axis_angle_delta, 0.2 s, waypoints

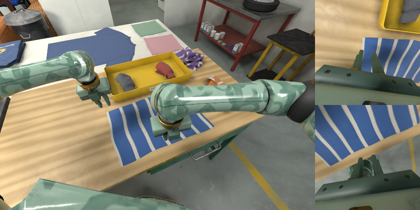R 340 4 964, 7 -6 -100, 36 -93 8, 24. L 447 303 949, 7 -5 -100, 44 -89 7, 24. Base. Head 10 52. Camera 127 13 1406, 61 11 -79, 17 -99 0

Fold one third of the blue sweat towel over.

right position: -1.8 4.8 -1.0; rotation: 0.51 0.09 0.85 0.5; gripper: 2.5
left position: -0.2 0.2 -0.6; rotation: -0.28 0.20 0.94 2.1
base: 0.0 0.0 0.0
